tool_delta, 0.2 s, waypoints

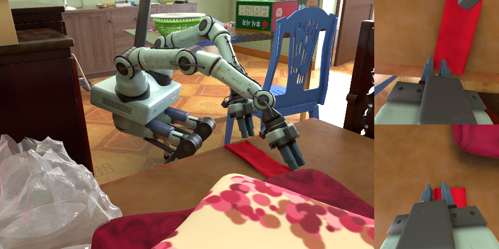R 328 526 900, 39 77 -50, -79 0 -61, 26. L 216 530 1139, 19 91 -36, -88 0 -47, 20. Camera 574, -1 39 92, 100 3 0

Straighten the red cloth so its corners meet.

R501500500501501499500 L500501500500500500500
